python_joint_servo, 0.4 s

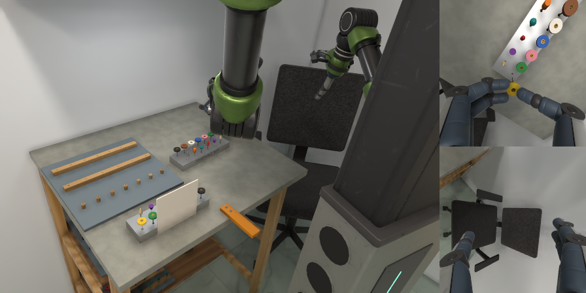R joints 15 -16 141 3 -115 4, 430 -312 260, 73 -20 -65, 61 -23 76, 126, tips 0 -75 146, 12 74 147, -12 74 147. L joints -35 14 83 -40 -92 -98, 517 4 93, 0 0 -100, 64 77 0, 10, tips 0 14 128, 12 -13 131, -12 -12 130. Torso joints 784. Base. Camera -324 471 629, 72 -42 -55, -45 -89 9
right.servo_j([0.268, -0.279, 2.458, 0.048, -2.013, 0.064])
right.gripper.move(0.126)
right.move_thumb(0.000, -0.075, 0.146)
right.move_index(0.012, 0.074, 0.147)
right.move_middle(-0.012, 0.074, 0.147)
left.servo_j([-0.607, 0.252, 1.443, -0.698, -1.609, -1.712])
left.gripper.move(0.010)
left.move_thumb(0.000, 0.014, 0.128)
left.move_index(0.012, -0.013, 0.131)
left.move_middle(-0.012, -0.012, 0.130)
torso.move(0.784)
base.move(0.000, 0.000, 0.000)

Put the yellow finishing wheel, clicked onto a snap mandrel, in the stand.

right.servo_j([0.269, -0.279, 2.458, 0.049, -2.012, 0.063])
left.servo_j([-0.612, 0.255, 1.410, -0.698, -1.586, -1.697])
left.gripper.move(0.000)
left.move_thumb(0.000, 0.001, 0.119)
left.move_index(0.012, -0.001, 0.124)
left.move_middle(-0.012, -0.001, 0.124)
